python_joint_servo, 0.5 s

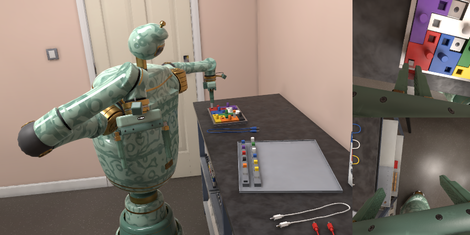R joints 158 83 -116 125 -139 143 -160, 367 -422 300, 23 -20 -95, -62 -78 1, 110. L joints 102 133 -97 73 121 -102 4, 5 754 75, 1 1 -100, 53 -85 0, 12. Torso joints 306. Base. Camera 887 -1104 702, -49 80 -33, 86 49 -9
right.servo_j([2.754, 1.446, -2.021, 2.173, -2.433, 2.493, -2.786])
right.gripper.move(0.110)
left.servo_j([1.783, 2.317, -1.698, 1.273, 2.108, -1.775, 0.071])
left.gripper.move(0.012)
torso.move(0.306)
base.move(0.000, 0.000, 0.000)

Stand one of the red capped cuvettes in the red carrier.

left.servo_j([1.818, 2.313, -1.748, 1.262, 2.075, -1.733, 0.048])
left.gripper.move(0.000)
